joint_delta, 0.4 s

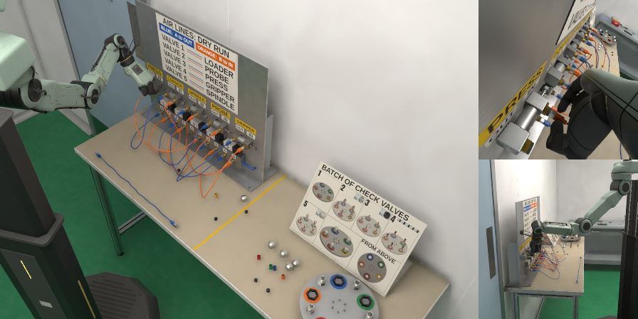R joints -4 46 54 -34 -107 117, 744 -78 188, 19 -1 -98, -46 -89 -8, 8, tips 22 37 129, 24 75 130, 8 54 83, -13 48 76. Torso joints 791. Base. Camera -845 -903 1464, 69 18 -70, 25 -97 0

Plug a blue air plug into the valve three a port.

R490431662476469376498t500501500i500500500m500498506r500500503 B500500500
